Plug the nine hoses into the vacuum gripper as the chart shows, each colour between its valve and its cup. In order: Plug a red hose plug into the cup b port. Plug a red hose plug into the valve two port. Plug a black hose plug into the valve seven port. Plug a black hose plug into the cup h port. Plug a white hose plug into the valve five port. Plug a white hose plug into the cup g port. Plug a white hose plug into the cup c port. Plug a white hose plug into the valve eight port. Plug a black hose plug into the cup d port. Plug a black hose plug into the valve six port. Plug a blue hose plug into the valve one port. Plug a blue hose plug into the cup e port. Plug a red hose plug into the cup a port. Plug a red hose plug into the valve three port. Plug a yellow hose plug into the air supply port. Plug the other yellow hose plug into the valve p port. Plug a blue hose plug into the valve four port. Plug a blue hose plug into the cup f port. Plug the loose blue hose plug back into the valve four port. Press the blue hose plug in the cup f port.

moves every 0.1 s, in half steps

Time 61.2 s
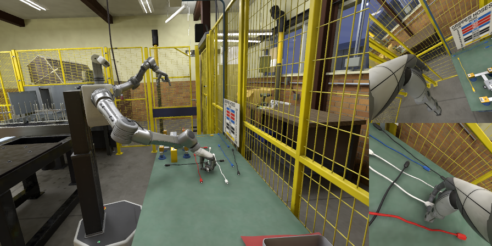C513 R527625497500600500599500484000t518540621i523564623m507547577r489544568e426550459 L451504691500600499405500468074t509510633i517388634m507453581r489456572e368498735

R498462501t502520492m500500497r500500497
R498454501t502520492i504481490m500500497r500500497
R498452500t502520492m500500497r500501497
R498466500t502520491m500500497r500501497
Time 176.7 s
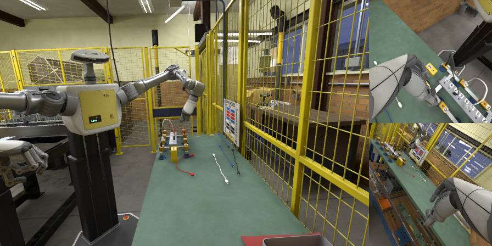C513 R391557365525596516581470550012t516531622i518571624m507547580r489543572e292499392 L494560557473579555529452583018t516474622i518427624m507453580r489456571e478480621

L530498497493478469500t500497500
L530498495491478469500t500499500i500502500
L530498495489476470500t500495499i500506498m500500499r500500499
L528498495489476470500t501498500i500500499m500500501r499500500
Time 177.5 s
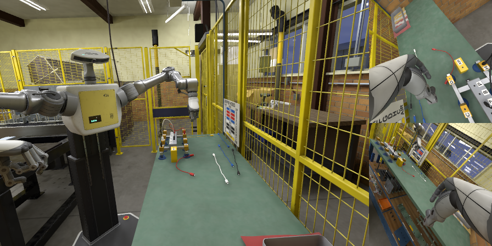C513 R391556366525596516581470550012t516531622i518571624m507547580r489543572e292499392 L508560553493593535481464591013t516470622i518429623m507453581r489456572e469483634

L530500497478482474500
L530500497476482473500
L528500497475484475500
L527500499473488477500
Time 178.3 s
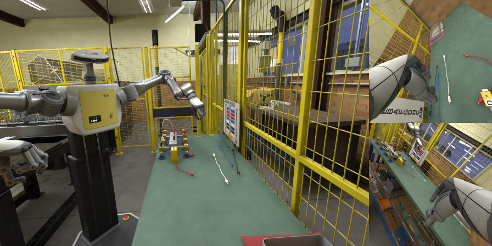C513 R391556366525596516581470550012t516531622i518571624m507547580r489543572e292499392 L522560549521598497459511591013t516470622i518429623m507453581r490456571e458487645

L531502502464504487500
L531502500463508491500
L531504500464514495500
L532504502467520500500
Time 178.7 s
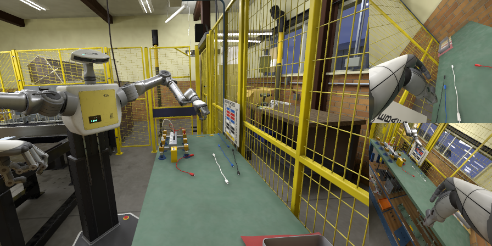C513 R391556366525596516581470550012t516531622i518571624m507547580r489543572e292499392 L529561548525593472467535587013t516470622i518429623m507453581r490456571e457489646

L534500503470522503500
L533500500475522508500
L529502499484522513500
L523502498491520512500
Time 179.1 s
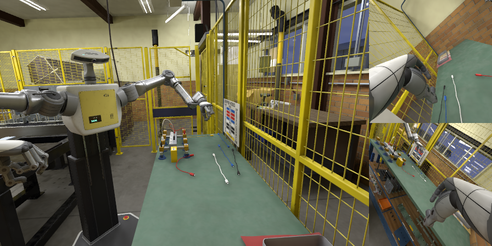C513 R391556366525596516581470550012t516531622i518571624m507547580r489543572e292499392 L535561547513588455478547586013t516470622i518429623m507453581r490456571e464489641

L511500499494512507500
hold
hold
hold
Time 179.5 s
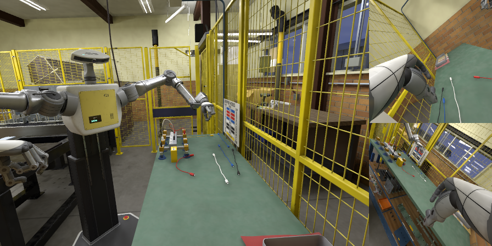C513 R391556366525596516581470550012t516531622i518571624m507547580r489543572e292499392 L536561546510588453480548585013t516470622i518429623m507453581r490456571e467489639

hold
B499501502
B496506512
B492515528
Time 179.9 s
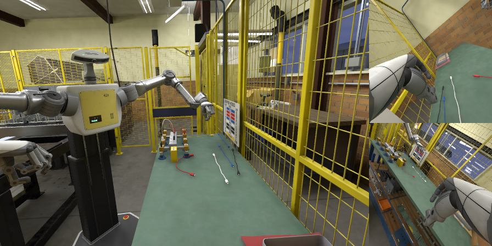C513 R393557366525595516581470551012t516531622i518571624m507547580r489543572e294499392 L536561549511588453479548585013t516470622i518429623m507453581r490456571e466489641

B486524545
B481530557
B478534566
B478535568
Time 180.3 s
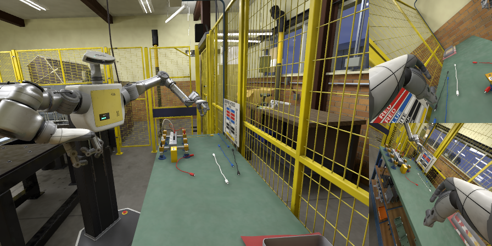C513 R425556394522596520570471565012t516531622i518571624m507547580r489543572e318498399 L532561600519588456464548580013t516470622i518429623m507453581r490456571e449489672

B480533564
B483528555
L498496491 B487521541
B492512524
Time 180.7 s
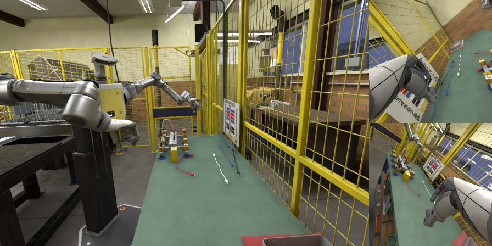C513 R445556419518596523560471575012t516531622i518571624m507547580r489543572e342499410 L522561637525587458453548574013t516470622i518429623m507453581r490456571e428489699

B497507513
B498510517
B497520532
B494530549
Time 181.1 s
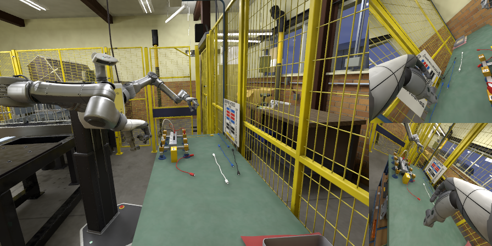C513 R456558429517595525554470578012t516531622i518571624m507547580r489543572e352499415 L517560652528588462448547571013t516470622i518429623m507453581r490456571e420489709

B492536560
B491540566
B491540567
B492537562
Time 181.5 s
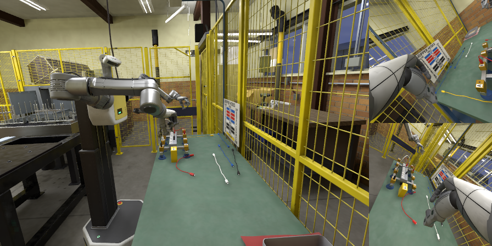C513 R481556472512596527539471587012t516531622i518571624m507547580r489543572e380498434 L498561703535588466435548559013t516470622i518429623m507453581r490456571e393489736

B494530551
B496521536
B498510518
hold
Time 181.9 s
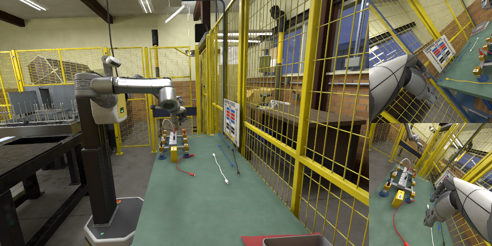C513 R489556491509596527531471591012t516531622i518571624m507547580r489543572e396499448 L487561723538587469430549553013t516470622i518429623m507453581r490456571e375489749

hold
hold
hold
hold
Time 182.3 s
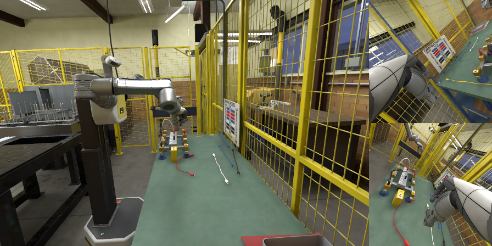C513 R490557490510596528531470590012t516531622i518571624m507547580r489543572e396499448 L487561721538588470430548553013t516470622i518429623m507453581r490456571e376489749

hold
hold
hold
R507504487492506506500
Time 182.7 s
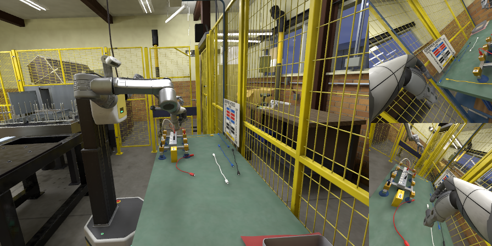C513 R490557490509596527532471590012t516531622i518571624m507547580r489543572e396499448 L487561722538588470430548553013t516470622i518429623m507453581r490456571e376489749

R517510482484512513500
R527512484479516517500
R532514489475518518500
R535512492473520518500
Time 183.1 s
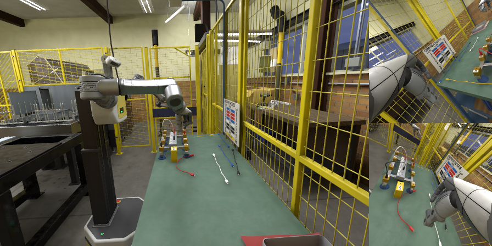C513 R496560486499599512545490589012t516531622i518571624m507547580r489543572e401500449 L487561722538588470430548553013t516470622i518429623m507453581r490456571e376489749

R533512492471520515500
R534514490471520515500
R534514490470522513500
R534514490470522511500
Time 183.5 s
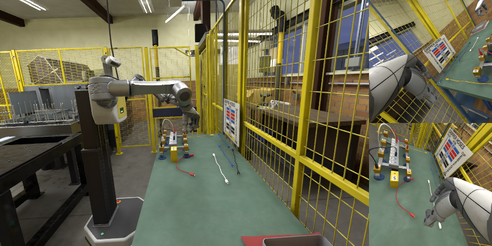C513 R503563483488599493557513581012t516531622i518571624m507547580r489543572e410502452 L487561722538588470430548553013t516470622i518429623m507453581r490456571e376489749

R531514491469522509500
R533514492469522507500
R533514492468524504500
R533514492469524500500
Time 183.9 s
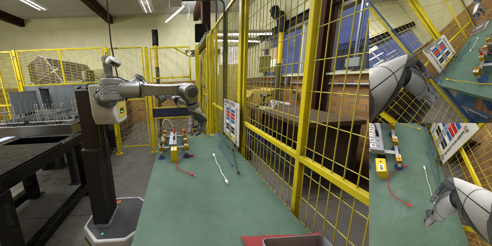C513 R510566481480595475569532565012t516531622i518571624m507547580r489543572e418503456 L487561722538588470430548553013t516470622i518429623m507453581r490456571e375489749

R532516489469524500500
R532516489468522498500e538508522
R532516489469522494500e541504525
R532516489468522490500e534510521
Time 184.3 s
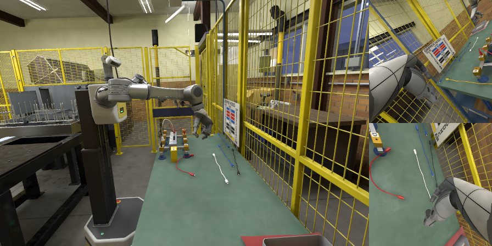C513 R517570478476588459579542545012t516531622i518571624m507547580r489543572e426504460 L487561722537588470430548553013t516470622i518429623m507453581r490456571e375489749

R530516487468520490500
R530516487469520486500
R532518489469518484500
R532518489470516480500
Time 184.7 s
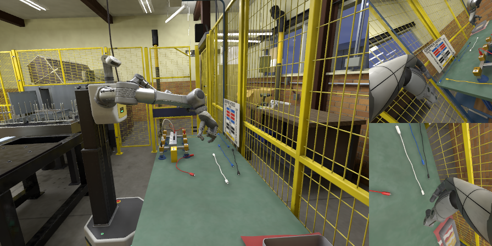C513 R524573475477580444588542523012t516531622i518571624m507547580r489543572e432508464 L487561722538588470430548553013t516470622i518429623m507453581r490456571e376489749

R532520489471514478500
R530526489473512477500
R530530487473512475500
R533540486474508471500
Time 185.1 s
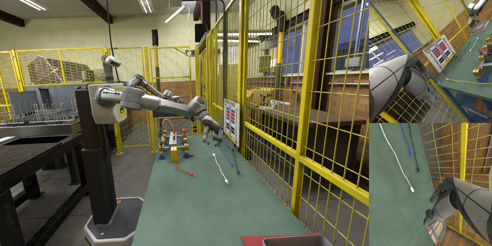C513 R531577473483572433595531509012t516531622i518571624m507547580r489543572e436514467 L487561722538588470430548553013t516470622i518429623m507453581r490456571e376489749

R535548486475506469500
R535566484477502469500e517560521
R537580483481500468500e518568525
R536590482485498471500e515574529
